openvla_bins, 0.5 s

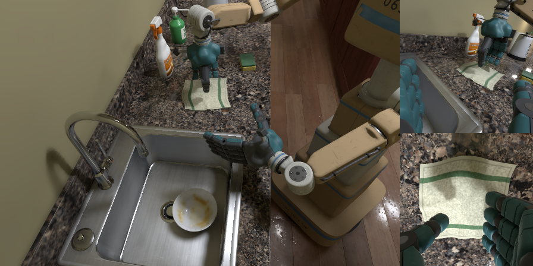R 24 -222 1098, 8 64 77, -2 -77 64, 60, tips 0 -44 180, 43 42 184, 14 42 184, -14 42 184, -43 42 184. L 115 -19 865, -56 -53 64, 76 -63 15, 156, tips 0 97 180, 43 -93 183, 14 -93 183, -14 -93 183, -43 -93 183. Camera 1650, -8 -64 -77

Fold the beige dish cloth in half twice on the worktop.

129 138 140 128 128 128 98 128 128 128 128 128 128 128 128 128 128 128 128 128 128 128 128 128 128 128 128 128 255 128 128 128 128 128 128 128 128 128 128 128 128 128 128 128
